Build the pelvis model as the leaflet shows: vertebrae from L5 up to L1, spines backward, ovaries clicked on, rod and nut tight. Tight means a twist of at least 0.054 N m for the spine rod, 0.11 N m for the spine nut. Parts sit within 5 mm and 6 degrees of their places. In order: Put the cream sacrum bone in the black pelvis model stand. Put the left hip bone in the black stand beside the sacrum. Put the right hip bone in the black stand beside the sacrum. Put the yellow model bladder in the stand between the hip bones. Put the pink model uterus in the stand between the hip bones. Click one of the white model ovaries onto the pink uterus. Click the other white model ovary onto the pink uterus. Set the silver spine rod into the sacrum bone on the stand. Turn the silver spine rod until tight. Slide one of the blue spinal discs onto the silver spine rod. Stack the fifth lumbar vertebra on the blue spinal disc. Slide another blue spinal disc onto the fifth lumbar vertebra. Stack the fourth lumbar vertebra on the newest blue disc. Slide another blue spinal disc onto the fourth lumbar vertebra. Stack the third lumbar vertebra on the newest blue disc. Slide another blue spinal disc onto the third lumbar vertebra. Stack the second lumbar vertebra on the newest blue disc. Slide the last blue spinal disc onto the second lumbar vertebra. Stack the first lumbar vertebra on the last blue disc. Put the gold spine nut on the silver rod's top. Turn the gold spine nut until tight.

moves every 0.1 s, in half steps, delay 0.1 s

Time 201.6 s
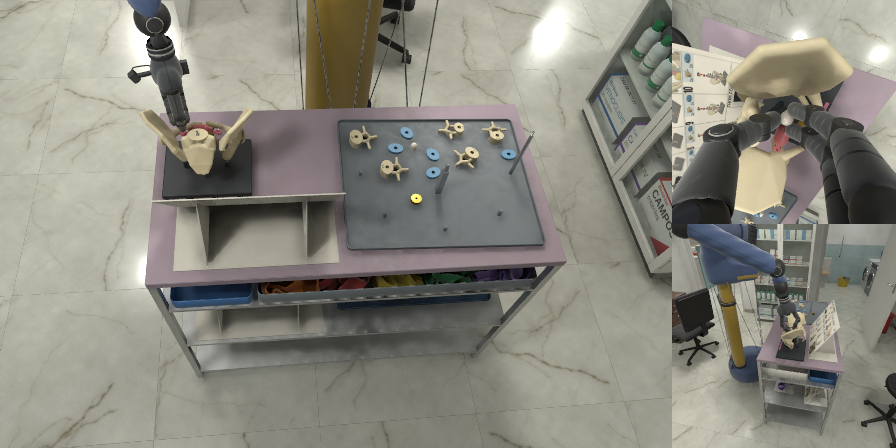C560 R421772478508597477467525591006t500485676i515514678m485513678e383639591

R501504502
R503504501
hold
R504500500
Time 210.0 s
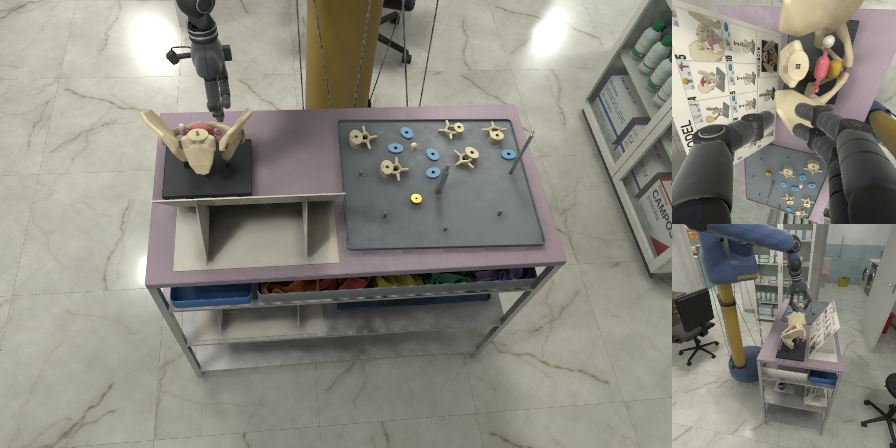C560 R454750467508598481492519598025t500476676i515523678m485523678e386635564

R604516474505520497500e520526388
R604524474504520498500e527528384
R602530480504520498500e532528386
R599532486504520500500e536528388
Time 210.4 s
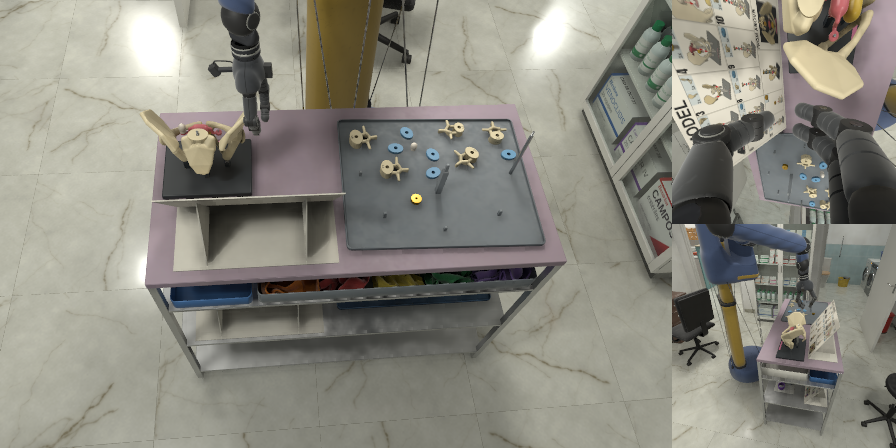C560 R476754462507598483508516598025t500476676i515523678m485523678e392640540

R602534491503520501500e542532387
R603538493503520501500
R606542498503520501500
R602542505501520502500
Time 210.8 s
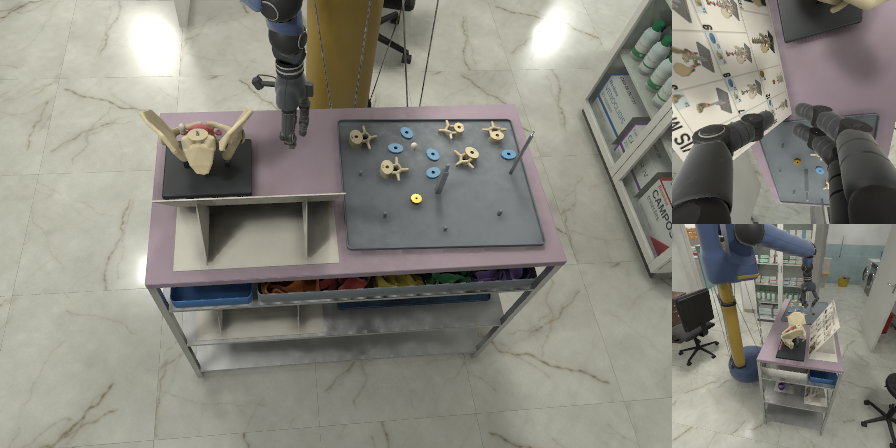C560 R498763460504599485523513596025t500476676i515523678m485523678e404647514

R602540509501520502500
R601542516501520502500
R597546521499520503500
R594548527499520503500
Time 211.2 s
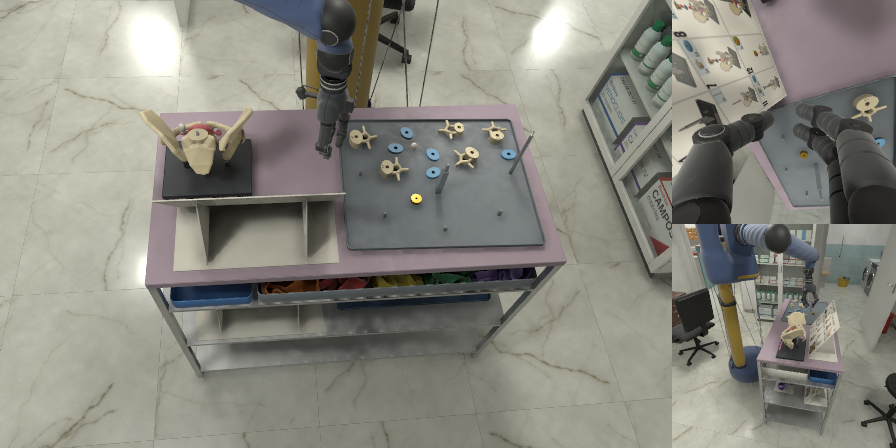C560 R519773462501599486537513592025t500476676i515523678m485523678e422656490

R590546534500520504500
R590542538500520504500
R591540544498518505500e611552419
R589538548498518505500e621548425
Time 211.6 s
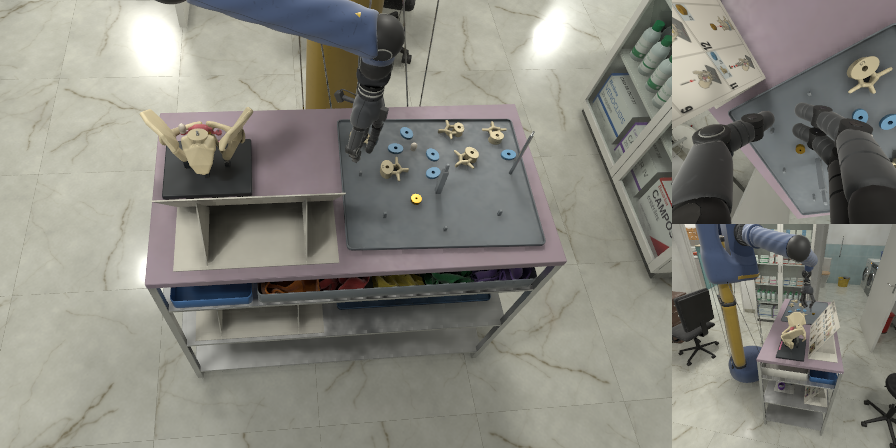C560 R539783469496599486550515585025t500476676i515523678m485523678e445668472

R587536553497518506500e628536425
R581538559497520506500e634532433
R576532557497518506500e636520441
R573528556497516506500e644506447
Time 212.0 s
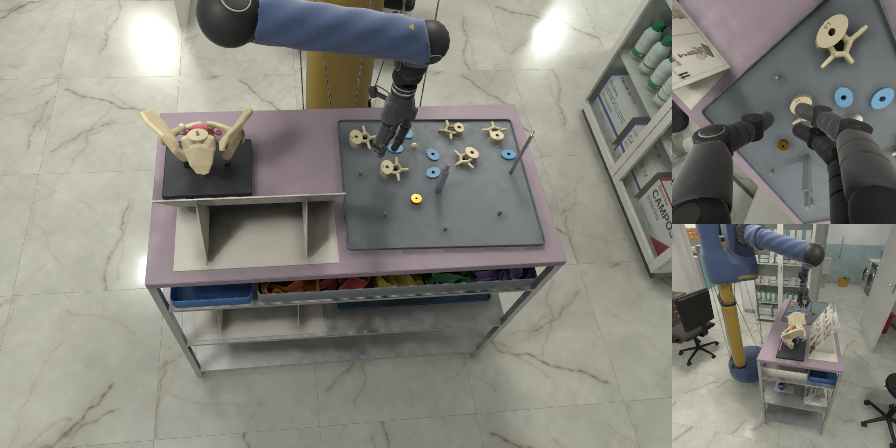C560 R554791478490598485559518578025t500476676i515523678m485523678e468674460

R569522554497516506500e647492454
R567520557497516506500e652488462
R563516559497516506500e649488473
R562516562497516506500e652490483
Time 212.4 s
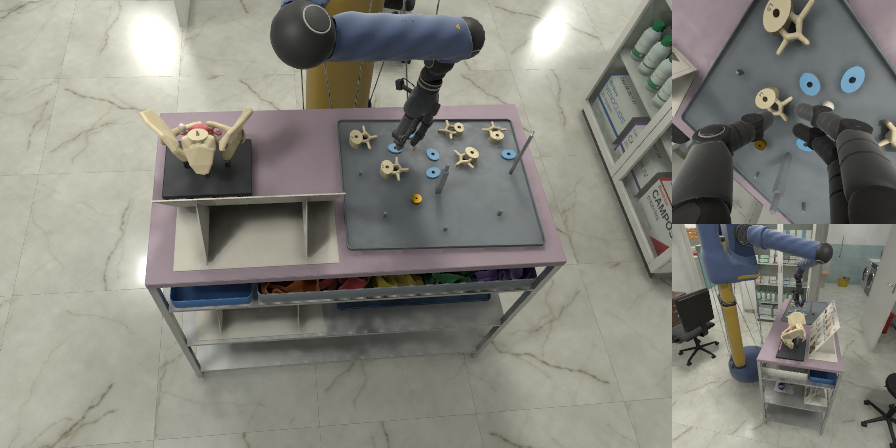C560 R569797490484597483568523570025t500476676i515523678m485523678e502674450

R560514561497516506500e646494493
R542512546496514505500e606494498
R521508527497512504500e563494503
R507504512e521494500
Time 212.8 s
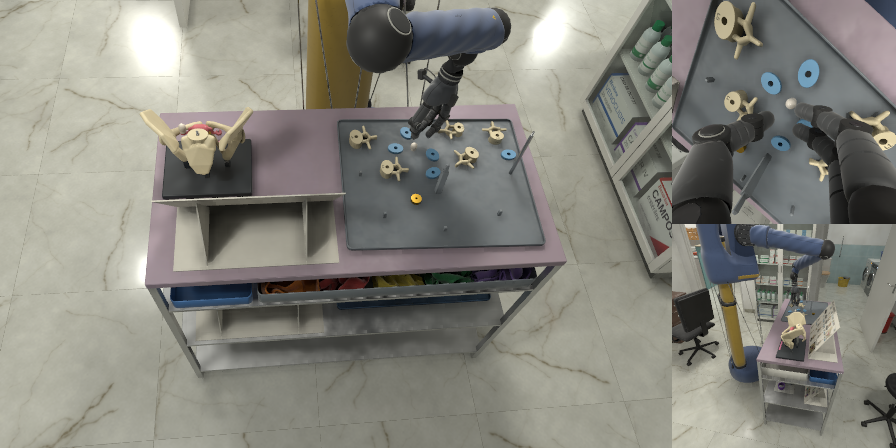C560 R581801502478596482575529560025t500476676i515523678m485523678e537672449

R501500506500502500500e499496498
hold
hold
hold
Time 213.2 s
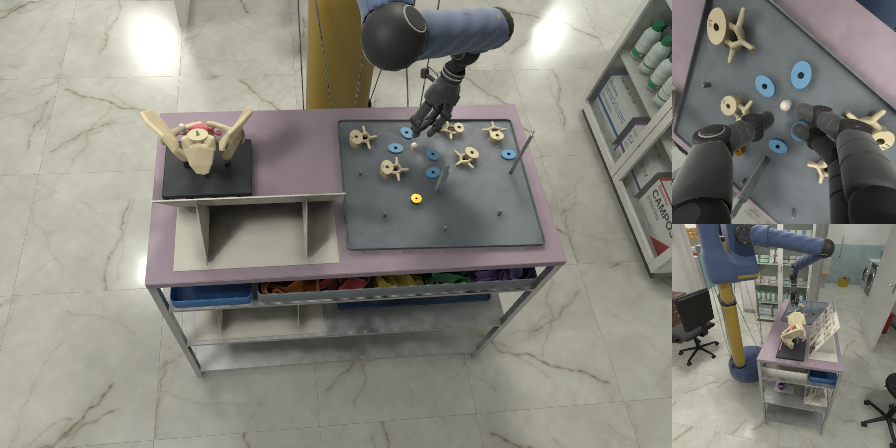C560 R582802503477596482576529558025t500476676i515523678m485523678e538672449

hold
hold
R498496505
hold
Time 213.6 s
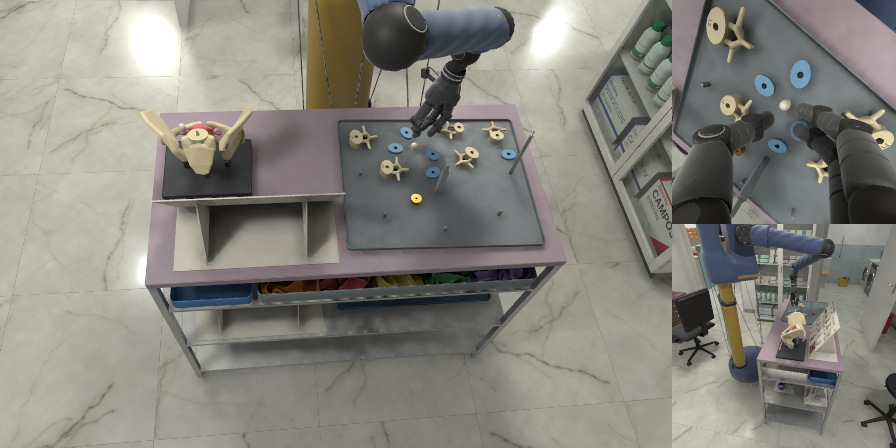C560 R582802503477596482576529558025t500476676i515523678m485523678e538672449

hold
hold
R496512502e499492498
R490528498e508482498
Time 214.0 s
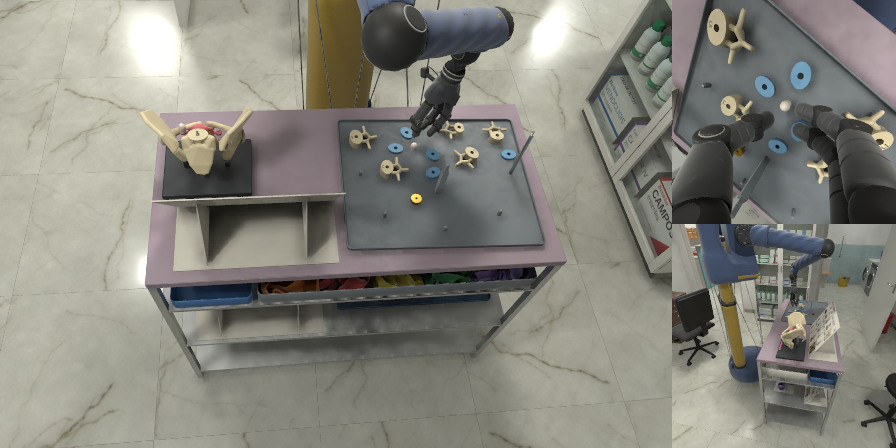C560 R581803503477596482576529558025t500476676i515523678m485523678e539671449

R487544498e520478499
R486550499e517494502
R490540498
R493526499
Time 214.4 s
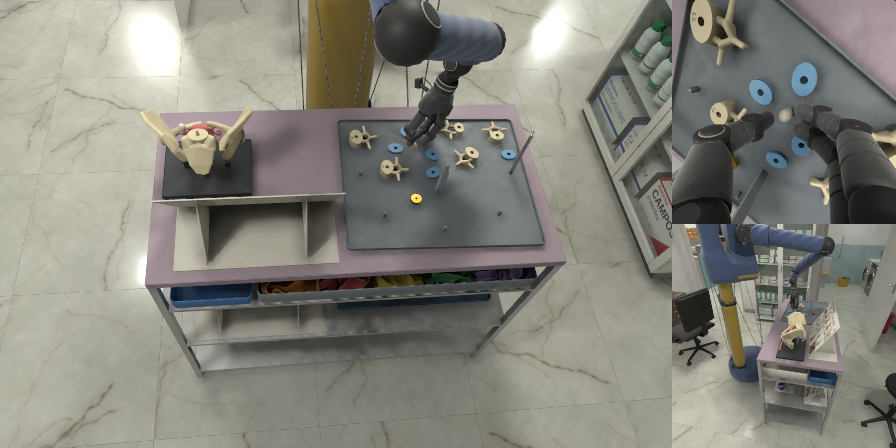C560 R579813502476596482576530558025t500476676i515523678m485523678e543670449

R496512500
hold
hold
Rt500503500i500495500m500496500
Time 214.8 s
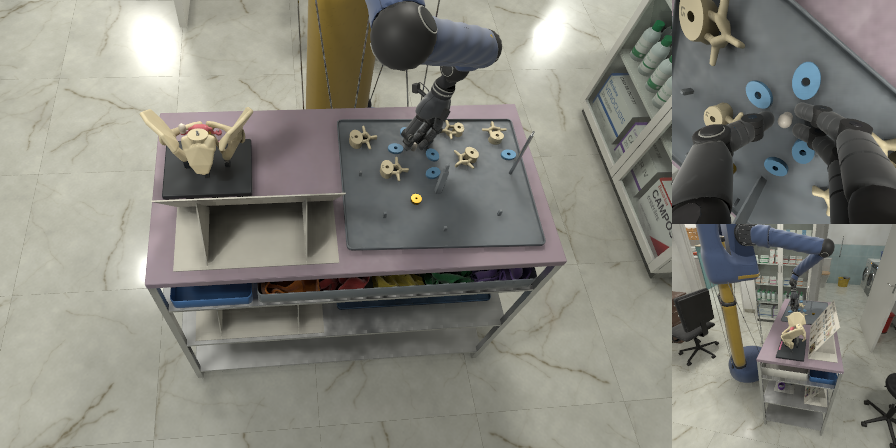C560 R578815502477596482576529558025t500476676i515523678m485523678e542671449

Rt500504500m500495500
Rt500504500i500495500m500495500
Rt500504501i500494500m500495500
Rt500504501i500495500m500495500
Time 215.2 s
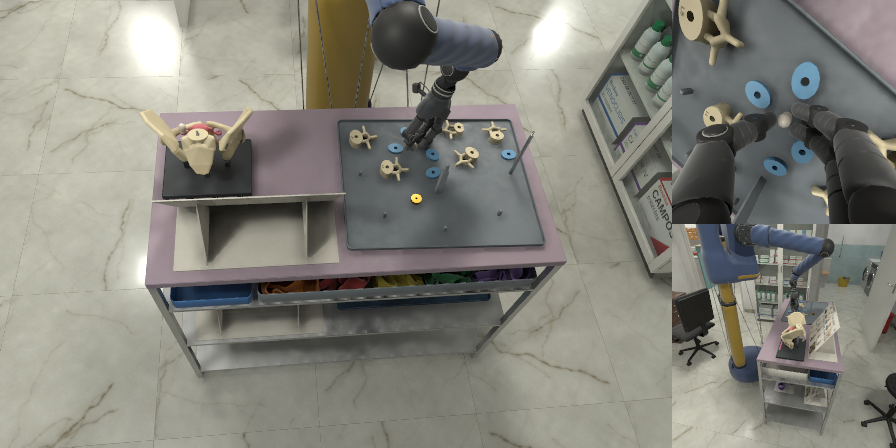C560 R578815502477596482576529558016t500480676i515518678m485518678e542671449

Rt500505500i500494500m500495500
Rt500500499i500494500m500499500
Ri500494500
Ri500494499
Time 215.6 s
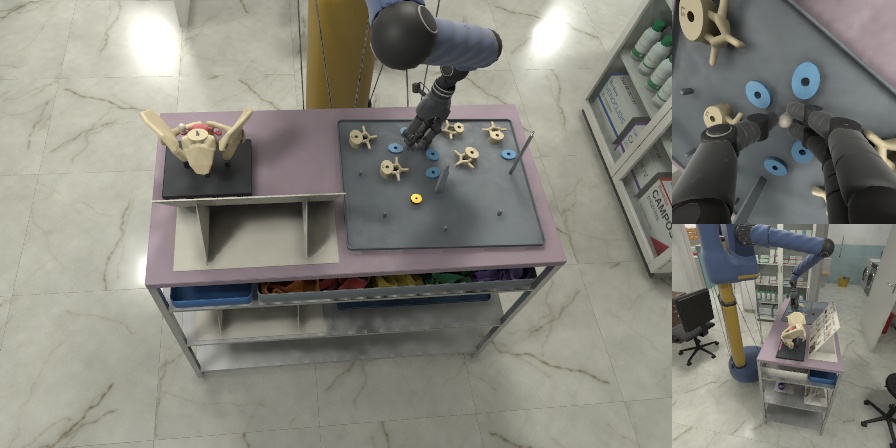C560 R578815502477596482576529558010t500481677i515511678m485516679e542671449

Rt500504499i500499499m500496499
Rt500507498i500499498m500495498
Rt500506499i500500499
Rt500503500i500501500m500496499
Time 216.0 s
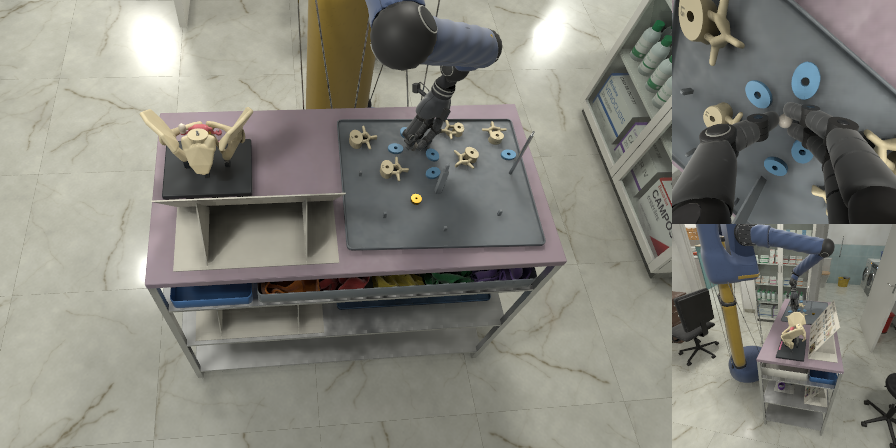C560 R578815502477596482576529558007t500483676i515508677m485516678e542671449

hold
hold
Rt500503499
R499496503
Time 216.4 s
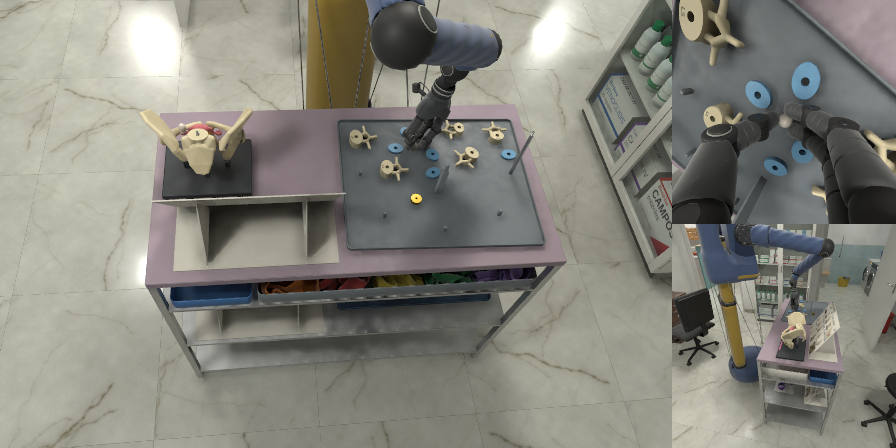C560 R578815502477596482576529558007t500483677i515509677m485515679e542671449

R499490503
R499482503
R499468503
R499458503
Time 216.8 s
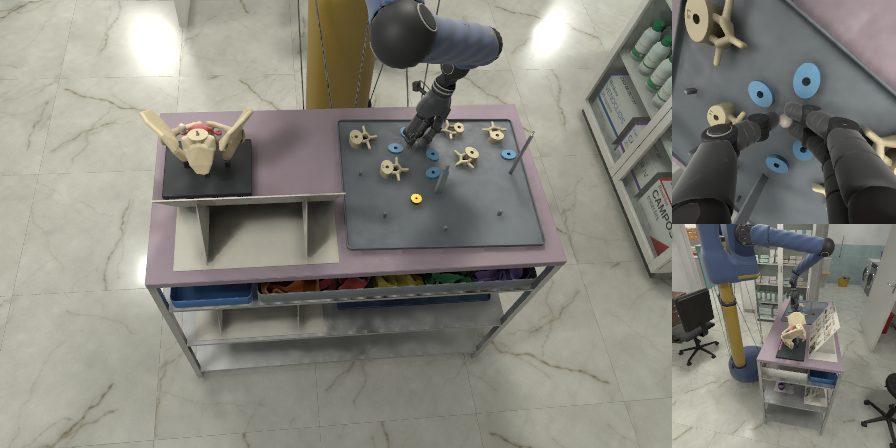C560 R578811502477596482576529558007t500483677i515509677m485516679e541669449

R501462502
R501472502
R501484502
R501492502
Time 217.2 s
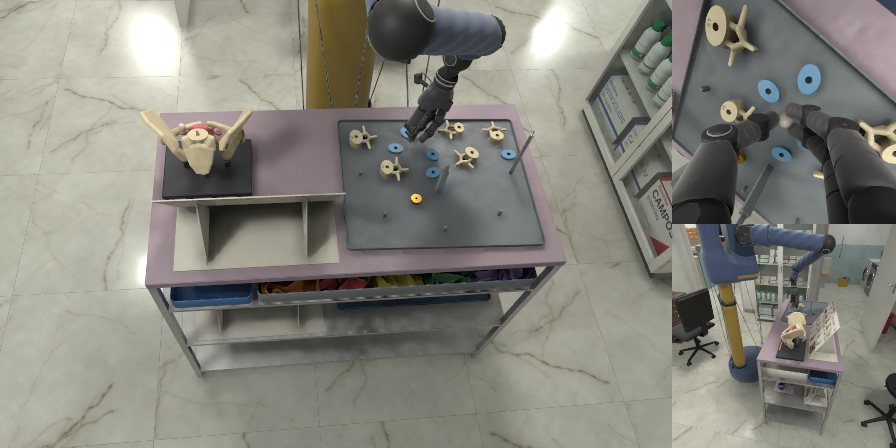C560 R578805502477596482576529558007t500483677i515509677m485516679e540665448

hold
Rt500504499i500499500m500495498
hold
R495492498500498500500e482490496
R485484490502494499500e458480493
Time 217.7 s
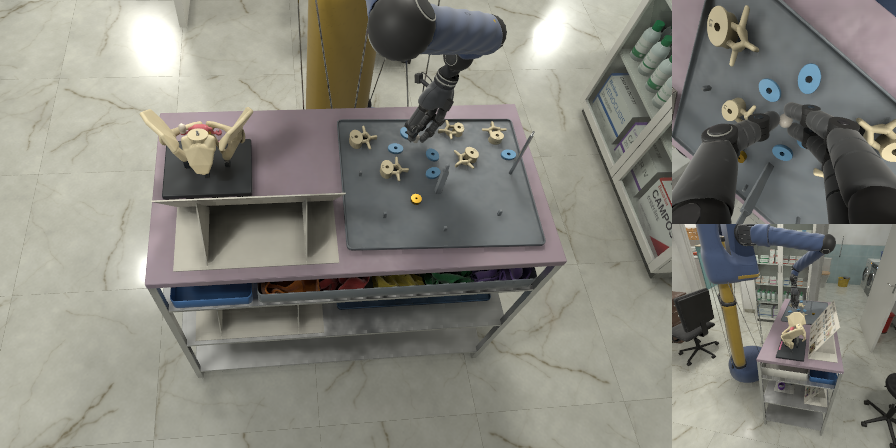C560 R578805501477596482576529559007t500483677i515509677m485516679e540664448

R464478471503492496500e409474491
R444478457503488494500e366472494
R429480452504488491500m500494498e349460505
R426480453503488494500t500504498e345462512
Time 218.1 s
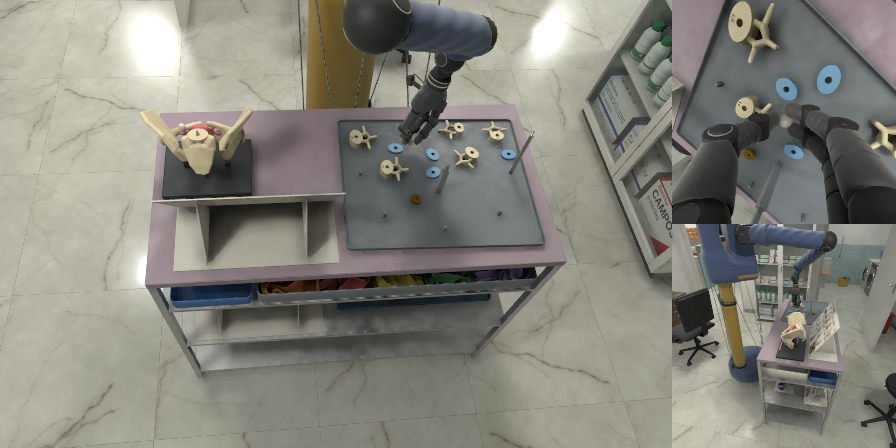C560 R569801494481597483572525565007t500483677i515509677m485516679e516657447

R429478456503488494500t500505498i500498499m500493498e342472518
R433474459503488494500
R430474462502488495500
R429466465500488496500
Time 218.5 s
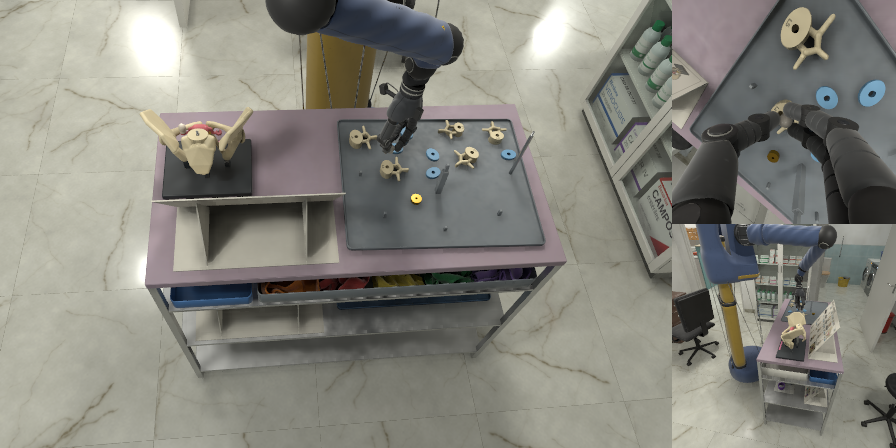C560 R554797483488598485567520572006t500484677i515508677m485516679e483652453

R427464473500490496500
R428462479501490497500e354496571
R431460480501490497500e361502576
R432460482501488497500e363510584
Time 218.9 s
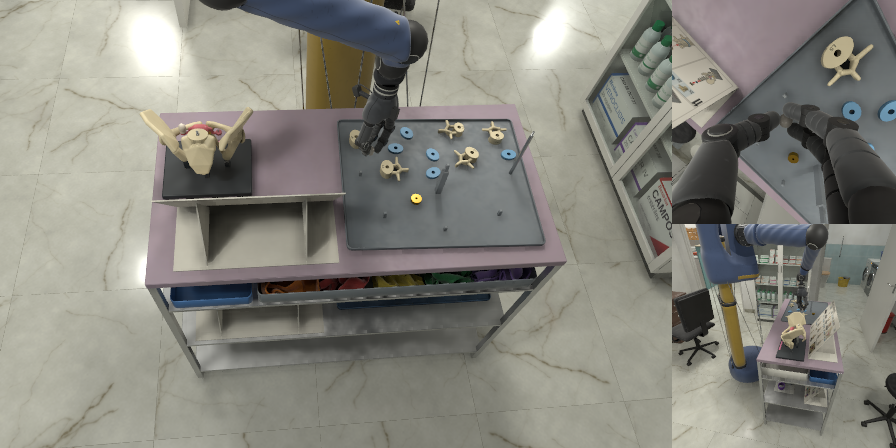C560 R538790477492599485561517577006t500484677i515508677m485516679e452652467

R432458486499488498500
R431456489499490498500
R432454491499490498500
R428452493498488501500e396540607
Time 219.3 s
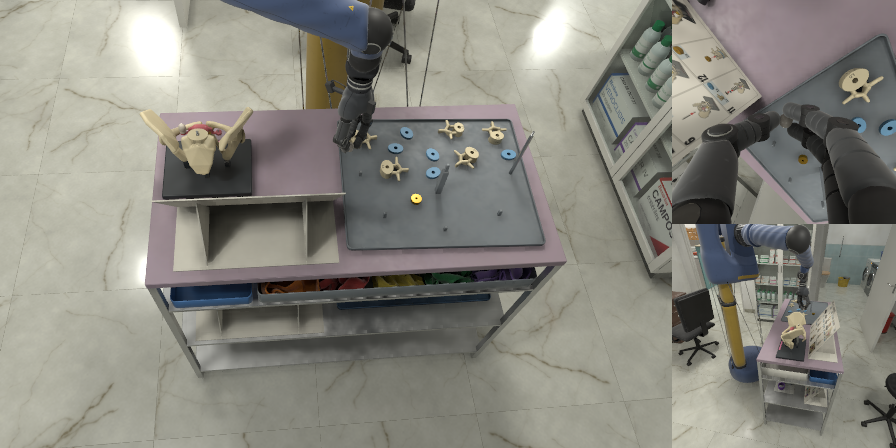C560 R523781473496599485555514582005t500484677i515507677m485516679e424658488

R423452496498488501500e405528611
R415448498498490501500e412510617
R406438502496488502500e414496627
R403432509496488502500e423476629
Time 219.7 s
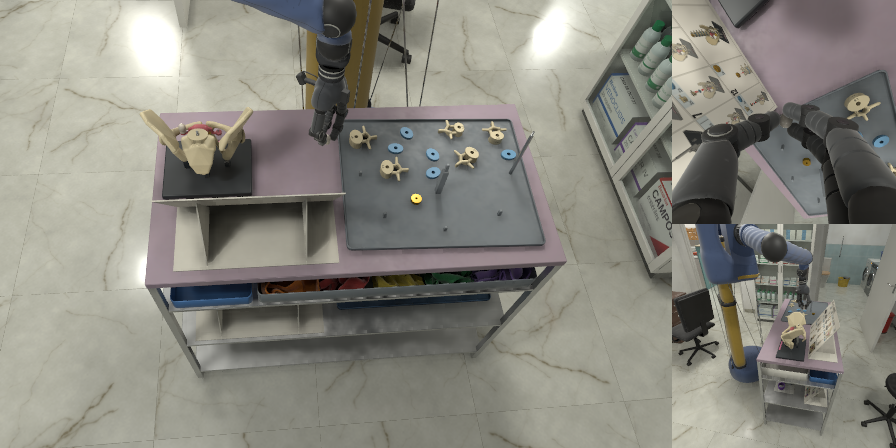C560 R509772472498599485549514586005t500484677i515507677m485516679e409662506

R404434510497488504500e432474624
R405438512497488504500i500500501m500492497
R401442514497486504500
R399444515496486505500
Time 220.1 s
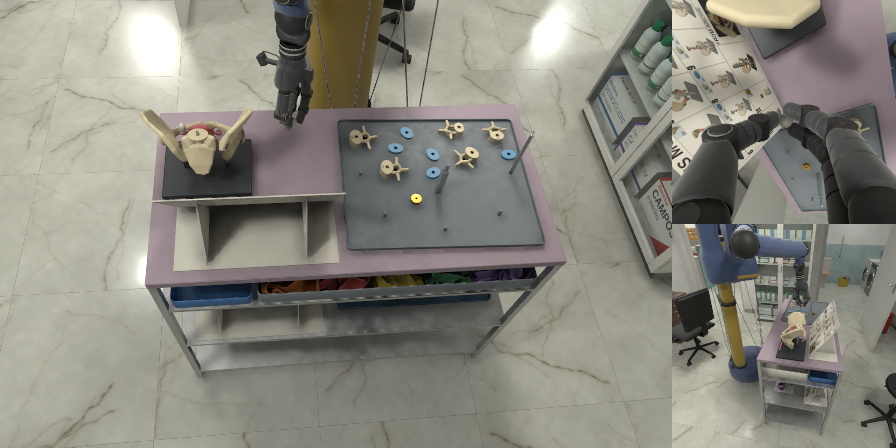C560 R485757473499598482539517591005t500484677i515507677m485515679e391658540

R398452518497488506500e464502628
R398462518497488506500e472504623
R397482519497486506500e477510628
R397508523497486506500e484502624
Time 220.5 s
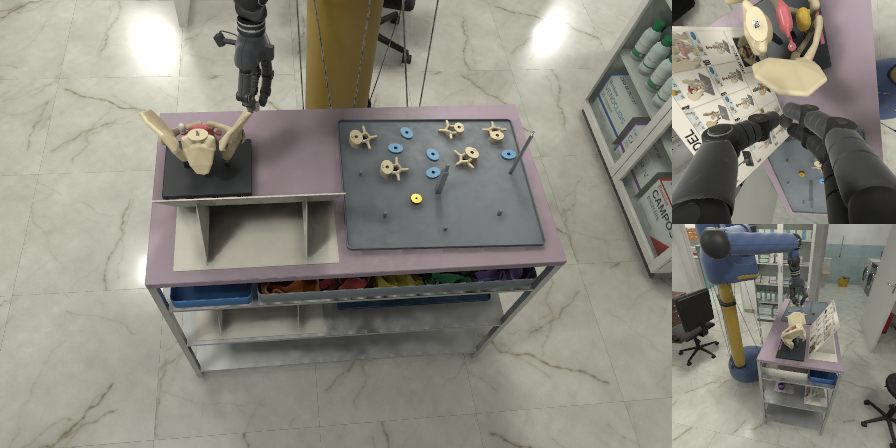C560 R462748476498598479529521594005t500484677i515507677m485515679e384659568

R414542521497488506500e491466595
R431568516497490506500e497428558
R459586508496492505500e501442522
R481590508e500494504
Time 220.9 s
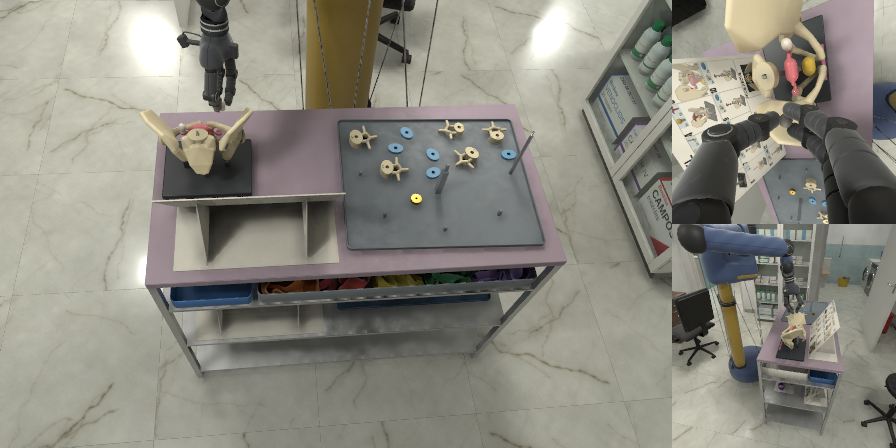C560 R444758480496597477519523595005t500484677i515507677m485515679e383648581

R495570503496498502500e499522503
R498542501498498501500e499520498
R502518504
hold
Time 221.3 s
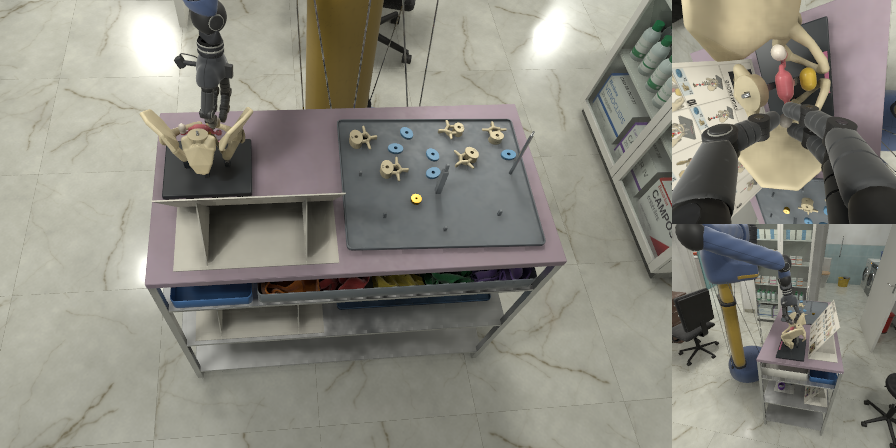C560 R442772480495597476517524596005t500484677i515507678m485515679e383651581

R505496502
hold
hold
hold
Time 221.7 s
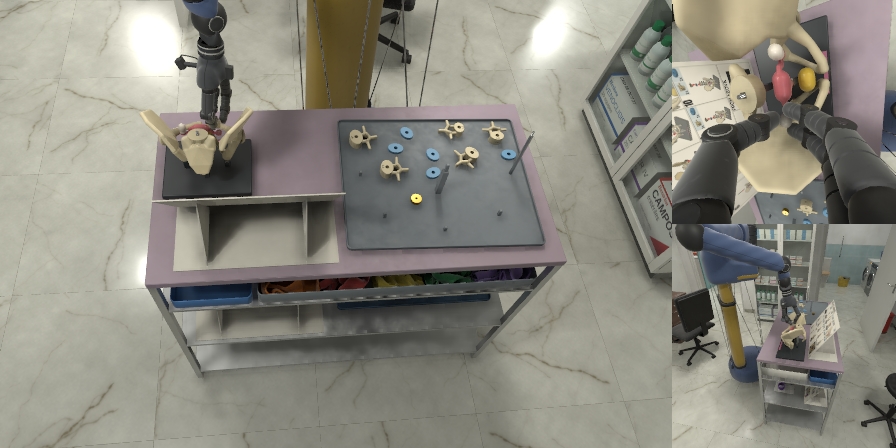C560 R442772480495597476517524595005t500484677i515507678m485515679e383651581

R504498498
R504498495
hold
hold
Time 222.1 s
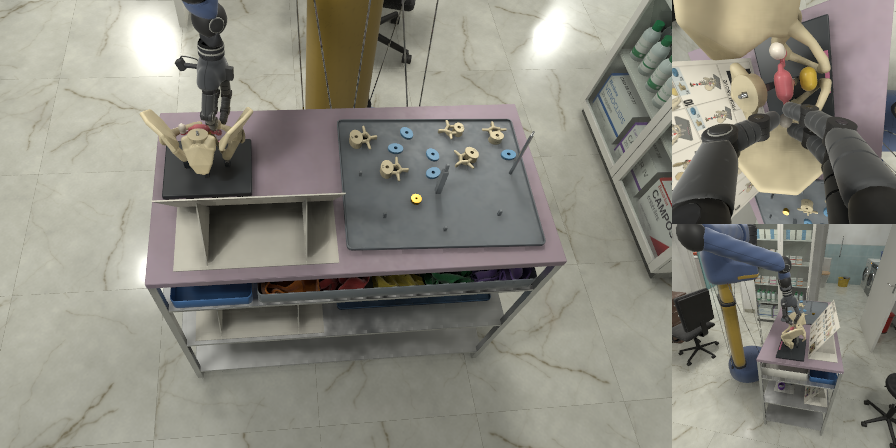C560 R442772480496597476517524595005t500484677i515507678m485515679e383651580

hold
R504500498
R502504499
R503504501
Rt500504499i500499499
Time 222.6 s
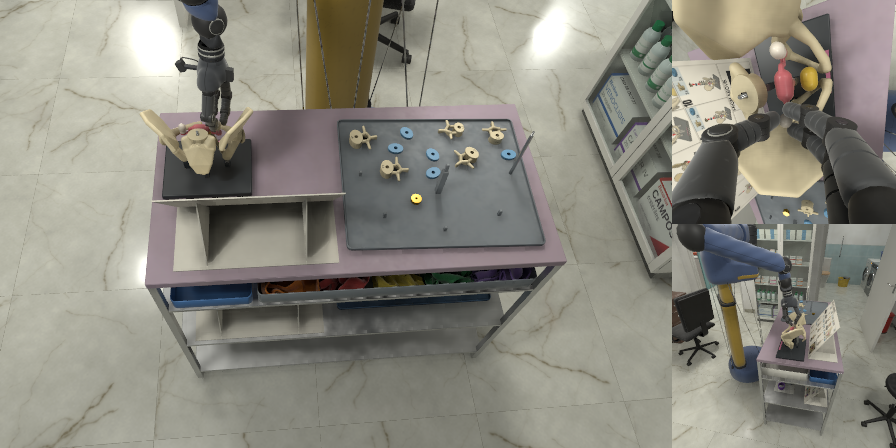C560 R442773480495597476517524595005t500484677i515507678m485515679e383651580

hold
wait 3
R503498501
hold
hold
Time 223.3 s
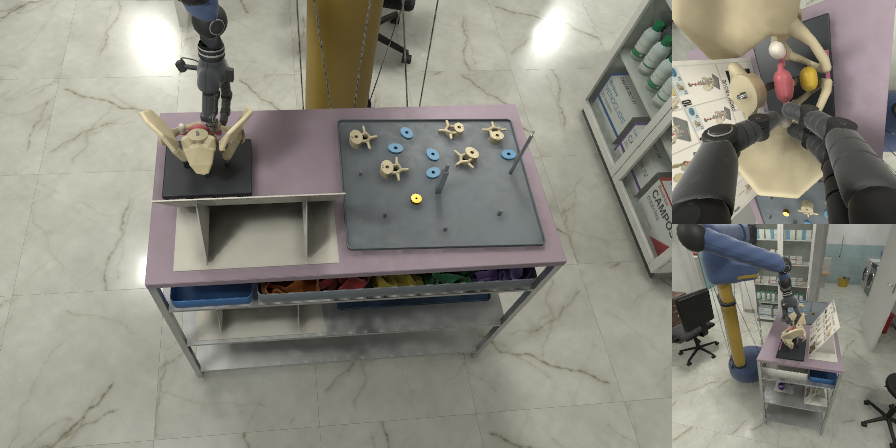C560 R442773480495597476517524595005t500483677i515507677m485515679e383651580

R504498503t500507497i500498499m500491496
R504500503
R503500501t500508497
R502502499m500490497
R502502499
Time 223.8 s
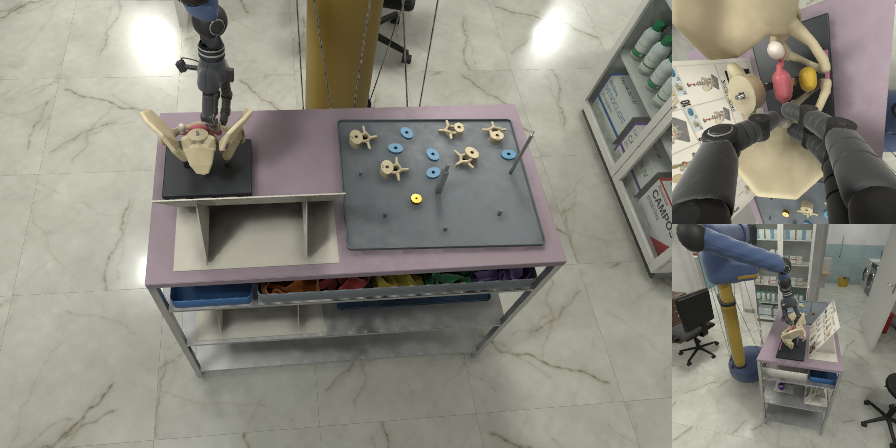C560 R442774480495597476517524595004t500484677i515506676m485515678e383651580

R502502499
R502502499m500489496
R503502501
hold
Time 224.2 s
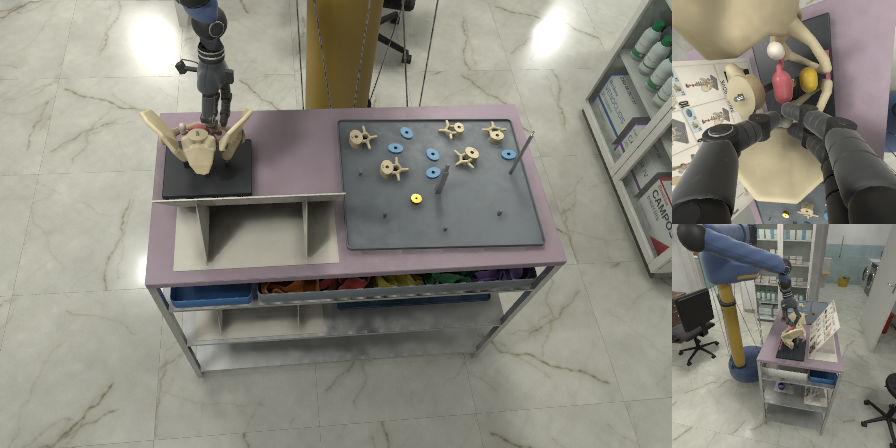C560 R442775480496597476517524595004t500484676i515506676m485515679e383652580

hold
hold
R503504501t500510496i500497499m500487494
R503508501t500512495i500495498m500485493
R501510502e499512498
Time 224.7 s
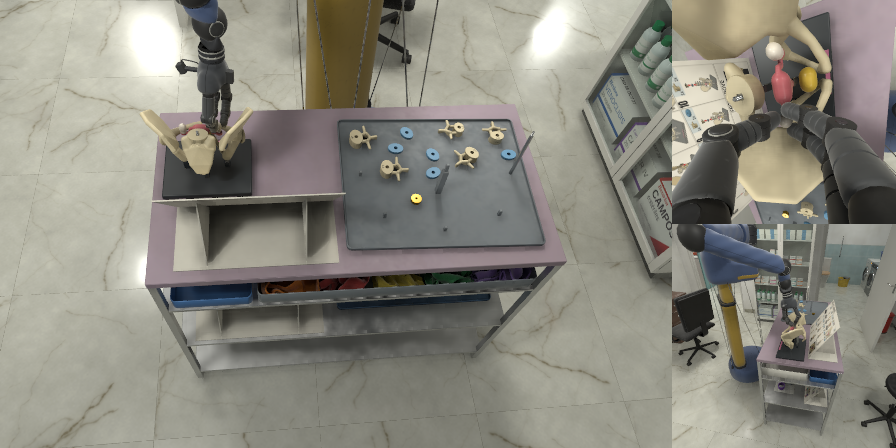C560 R442775480496597476517524595003t500484676i515504675m485515678e383652580

R500512500i500497499m500486494e500518500
R499508498e499512498
R500502500t500513495i500497500m500488496e500502500
R499496498
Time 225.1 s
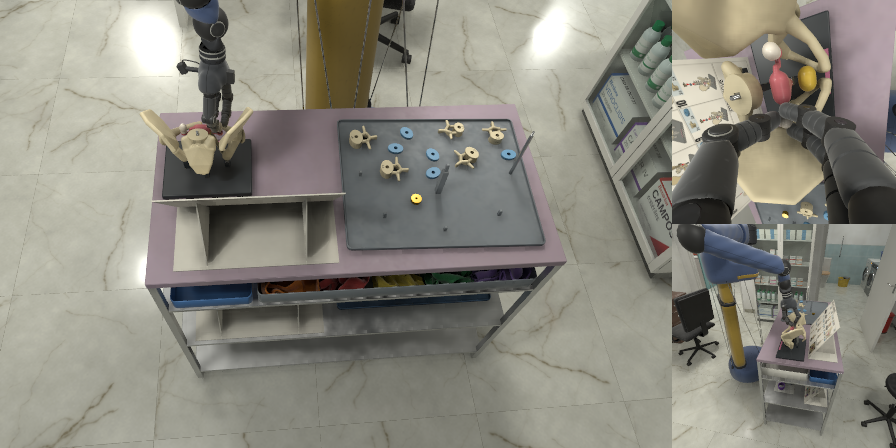C560 R442775480496597476517525595001t500485676i515503675m485515678e383653580

R499490498500500500500
Ri500498499m500486495
hold
R504496503
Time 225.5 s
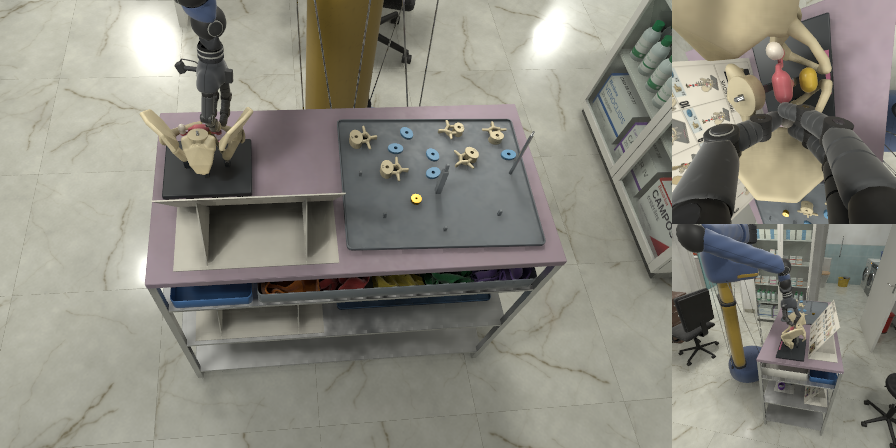C560 R442774480496597476517524595000t500487676i515501675m485516679e383652581

hold
hold
R503492501
Rt500510496m500484494
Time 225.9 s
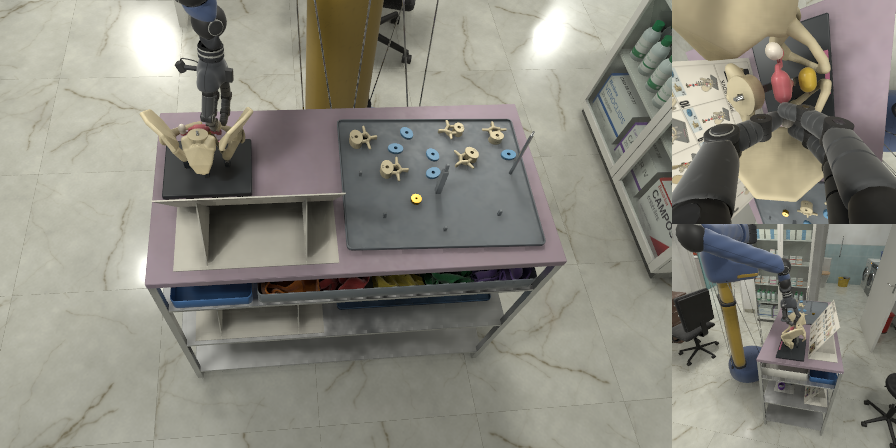C560 R442774480496597476517524595000t500487676i515501675m485516679e383652581

R504494498
hold
R504494498
R503492501
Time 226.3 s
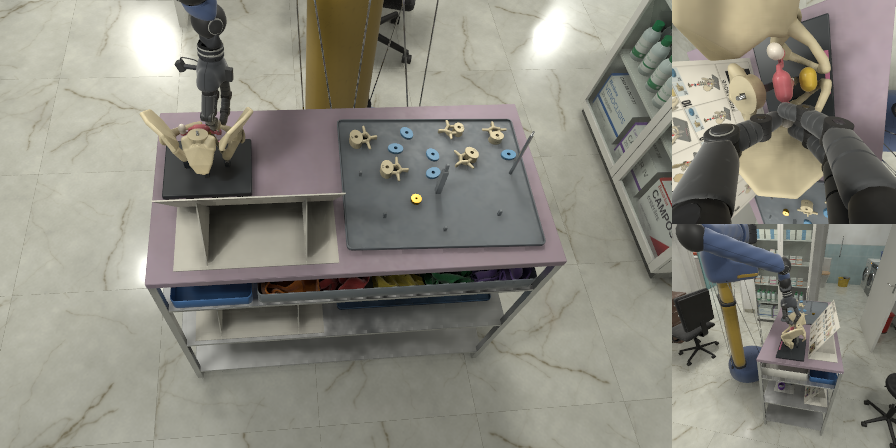C560 R442773480496597476517524595000t500486676i515501675m485516679e383651581

hold
hold
hold
hold
hold
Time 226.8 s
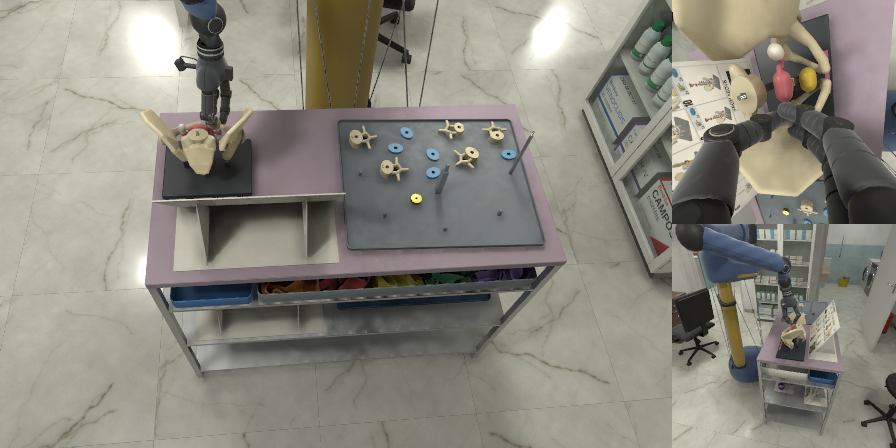C560 R442773480496597476517524595000t500486676i515501675m485516679e383651581

R502502499
hold
R503500501
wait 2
R504500500
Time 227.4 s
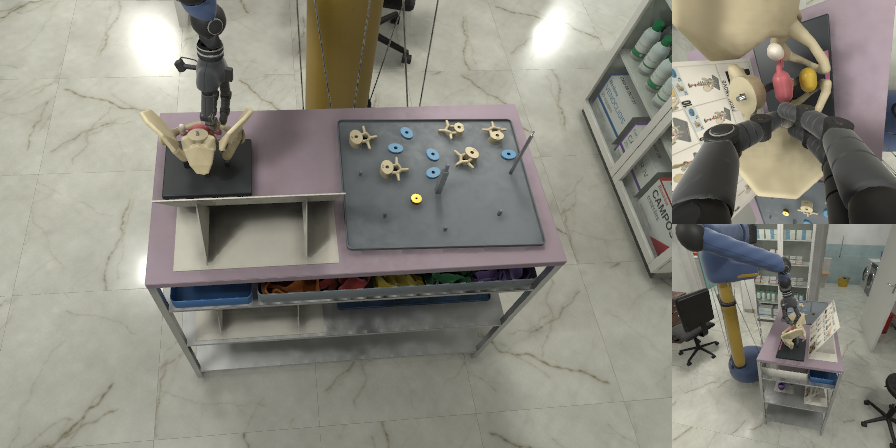C560 R442773480496597476517524595000t500486676i515501675m485516679e383651581

R503502501t500508497i500500499m500486494
R503504501t500507497i500501500
R503504501t500506498m500487495
R503502501i500501501
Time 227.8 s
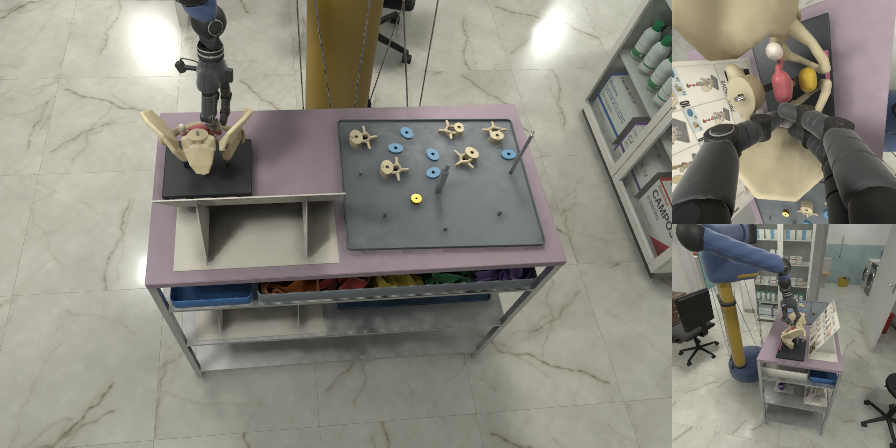C560 R442774480496597476517524595000t500486676i515502674m485516679e383651581

R503502501t500506498i500502501m500488495
hold
Rt500506498
R502498499
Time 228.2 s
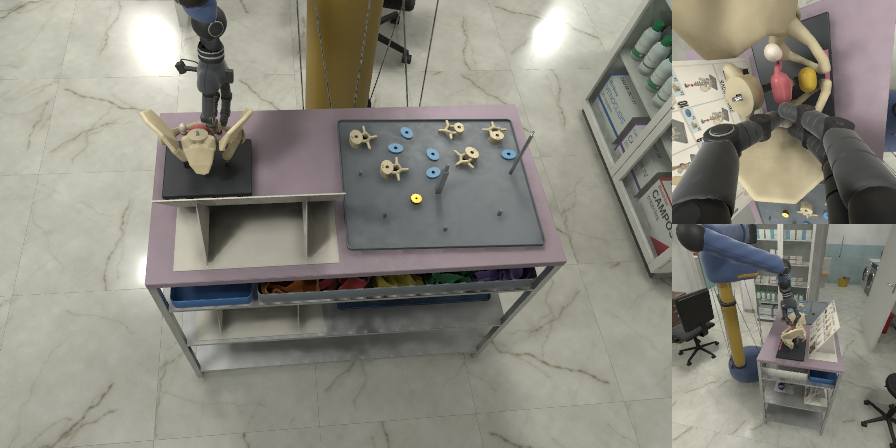C560 R442775480496597476517524595001t500485676i515502675m485516679e383651581

hold
Rm500489496
R503498501
R503496501t500506498
R503494501
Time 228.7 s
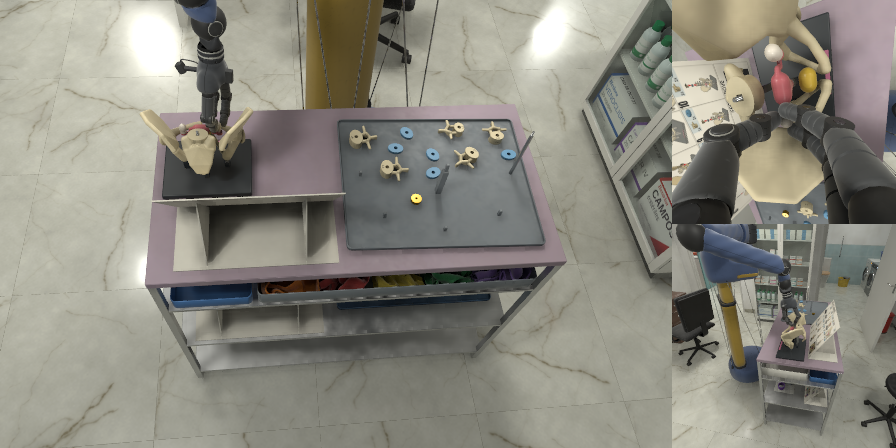C560 R442775480496597476517524595001t500485677i515502675m485516679e383651581

R502492499
R502492499
R504492500
hold
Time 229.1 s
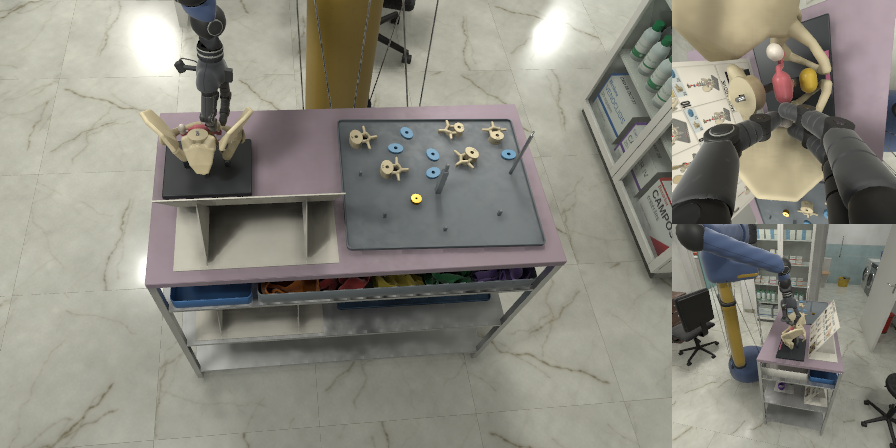C560 R442774480496597476517524595001t500485677i515502675m485516679e383651581

hold
hold
R501498502e499510503
hold
R501500502
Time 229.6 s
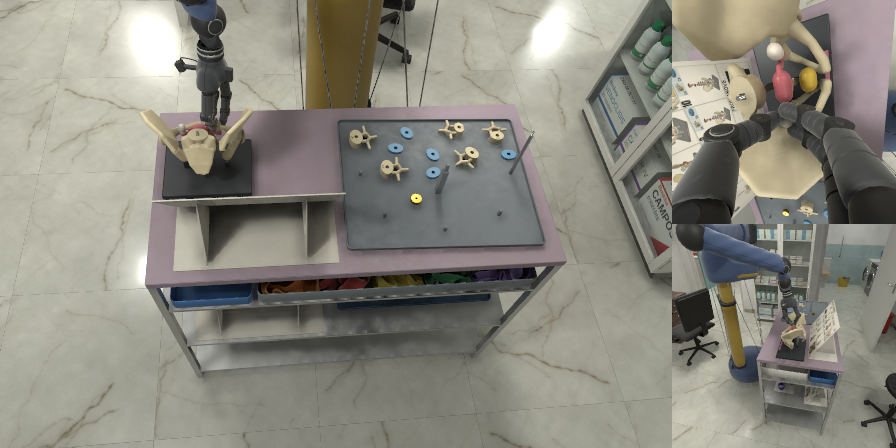C560 R442774480496597476517524595001t500485677i515502675m485516679e383652581

hold
R503502501
R503502501
R503504501
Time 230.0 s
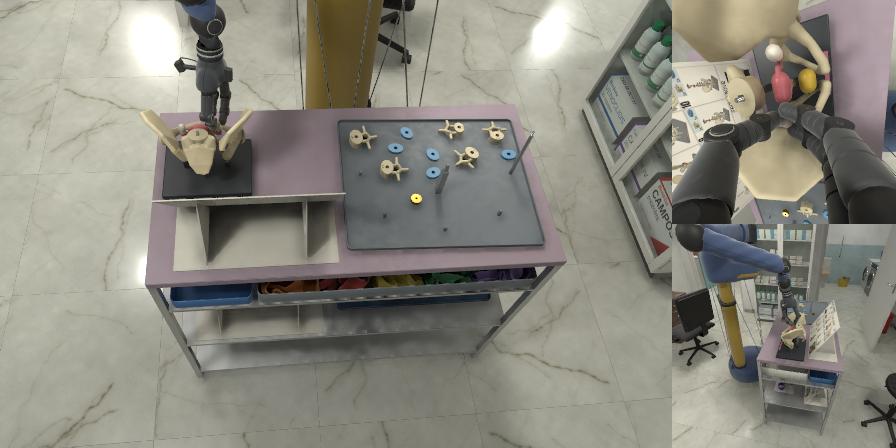C560 R441774480496597476517524595001t500485677i515502675m485516679e383652582

hold
R503500501
hold
hold
